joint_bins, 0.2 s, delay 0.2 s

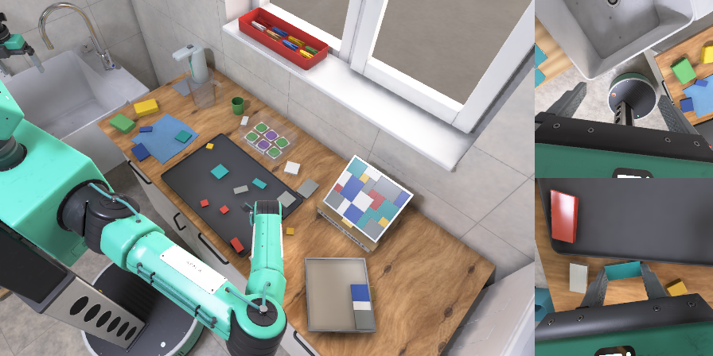R joints 56 96 -85 124 -104 65 -61, 345 -496 16, -1 0 -100, 100 3 -1, 51. L joints 106 98 -80 123 -77 112 -116, 348 507 303, 0 0 -100, 59 -80 0, 110. Torso joints 693. Base. Camera -38 -731 1065, 48 29 -83, 52 -85 0

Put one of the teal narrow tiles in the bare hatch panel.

131 135 133 127 137 131 124 106 128 128 128 128 128 128 128 255 128 128 128 128
